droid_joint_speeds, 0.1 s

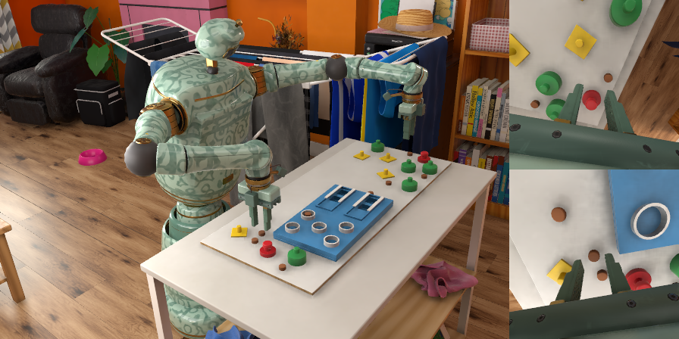R joints 114 56 -104 114 -119 97 -62, 495 -260 48, 0 0 -100, 100 -1 0, 33. L joints 115 42 -102 50 134 -109 42, 657 423 106, 0 0 -100, 0 100 0, 33. Torso joints 185. Base. Camera 1222 -1212 786, -55 71 -43, 81 59 -6

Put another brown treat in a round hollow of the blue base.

[-0.15, -0.02, -0.03, -0.03, -0.07, -0.14, 0.08, 0.70, 0.00, -0.01, 0.00, -0.01, 0.00, 0.00, -0.01, 0.70, 0.000, 0.000, 0.000, 0.00]
